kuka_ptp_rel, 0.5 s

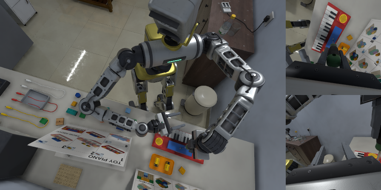R joints 41 53 -61 114 144 -36 95, 367 -18 216, 0 100 -6, 100 0 0, 54. L joints 106 2 -104 63 -69 86 128, 504 -21 235, 0 0 -100, 94 -34 0, 33. Torso joints 404. Base. Camera 477 -294 937, -37 16 -92, 27 96 6

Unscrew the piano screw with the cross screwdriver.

L: PTP_REL {A1 -1.47, A2 0.34, A3 5.20, A4 -0.73, A5 -3.65, A6 3.94, A7 -54.93}
L: GRIP(22.6)
